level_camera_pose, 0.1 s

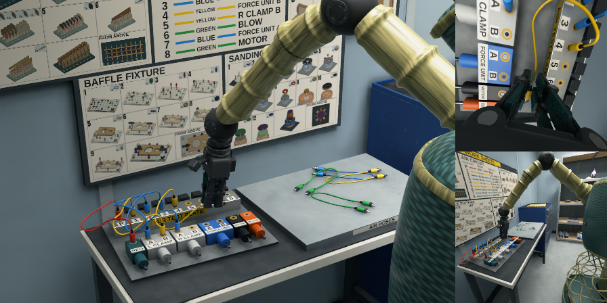R -57 844 1575, -13 99 9, -29 -13 95, 12. Base. Camera 931, -1 41 91, 100 2 0
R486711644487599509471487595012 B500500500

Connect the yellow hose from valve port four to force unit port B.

R486708642476596515482481596000
